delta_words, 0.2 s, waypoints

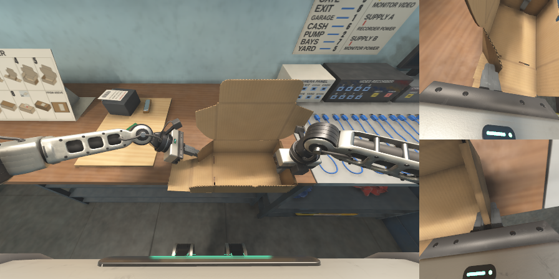R 260 470 230, 0 99 10, 100 0 0, 9. L -47 460 294, 77 63 8, 10 1 -99, 0. Base. Head 0 52. Camera 496, 0 79 62, 100 0 0

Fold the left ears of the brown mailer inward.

R right 1 down 5 cw 1 close 9 L right 17 up 2 near 17 ccw 1 tipleft 1 open 1 B500500500
